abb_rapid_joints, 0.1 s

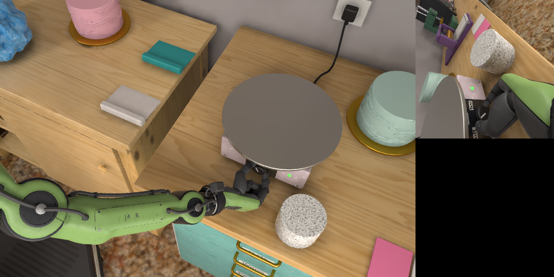R joints 0 47 41 7 171, 447 -682 54, 99 -1 -14, -9 -81 -58, 16, tips 14 25 124, 15 67 125, 6 45 63, -10 43 56. Torso joints 861. Camera 22 -761 827, 49 25 -84, 45 -89 0
MoveAbsJ [-0.1,46.7,41.0,6.5,170.8], vmax, fine, tool0;
g_MoveTo 16.3;
Set_thumb [14.2,24.6,124.2];
Set_index [14.8,66.8,124.9];
Set_middle [6.5,44.9,62.8];
Set_ring [-10.1,43.4,56.0];
Set_torso [861.2];

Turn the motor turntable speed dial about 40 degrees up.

MoveAbsJ [0.1,46.7,40.8,6.7,170.7], vmax, fine, tool0;
g_MoveTo 1.4;
Set_thumb [16.2,32.6,122.1];
Set_index [15.8,58.8,122.9];
Set_middle [6.5,45.0,62.8];
Set_ring [-10.1,43.5,56.0];
